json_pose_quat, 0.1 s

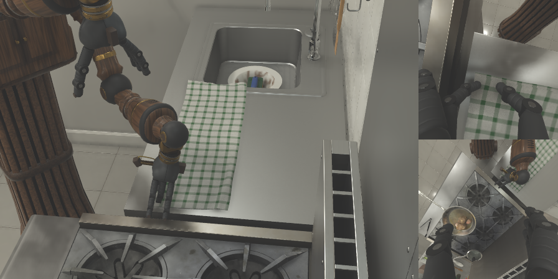R 666 28 583, 0 0 -100, 0 100 0, 126, tips 0 -75 145, 23 74 147, 0 74 147, -23 74 147. L 537 169 43, -17 -22 -96, -80 60 1, 26, tips 0 23 145, 23 -100 132, 0 -21 146, -23 -102 129. Camera 1598 -367 1225, -63 43 -64, 59 80 -4
{"right": {"position": [0.666, 0.028, 0.583], "rotation": [0.000, 0.000, -1.000, 0.000], "gripper": 0.126, "thumb": [0.000, -0.075, 0.145], "index": [0.023, 0.074, 0.147], "middle": [0.000, 0.074, 0.147], "ring": [-0.023, 0.074, 0.147]}, "left": {"position": [0.537, 0.169, 0.043], "rotation": [0.127, 0.442, -0.886, 0.060], "gripper": 0.026, "thumb": [0.000, 0.023, 0.145], "index": [0.023, -0.100, 0.132], "middle": [0.000, -0.021, 0.146], "ring": [-0.023, -0.102, 0.129]}}

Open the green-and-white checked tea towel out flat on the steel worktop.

{"right": {"position": [0.666, 0.029, 0.583]}, "left": {"position": [0.536, 0.170, 0.035], "rotation": [0.127, 0.443, -0.886, 0.060], "gripper": 0.027, "index": [0.023, -0.103, 0.128], "middle": [0.000, -0.021, 0.147]}}
